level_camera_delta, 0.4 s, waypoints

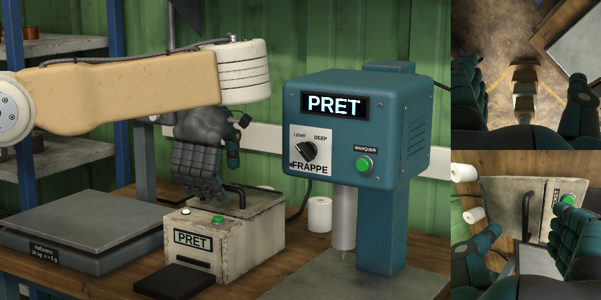R -24 436 1472, 18 95 26, -55 32 -78, 89, tips 0 -59 180, 43 56 183, 14 56 183, -14 56 183, -43 56 183. L -651 274 1588, 0 100 0, 99 0 17, 156, tips 0 97 180, 43 -93 183, 14 -93 183, -14 -93 183, -43 -93 183. Camera 1504, 0 25 97, 100 2 0

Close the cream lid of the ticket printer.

R485408484489501507501t500499500i500500500m500500500r500500500l500500500 L500500500
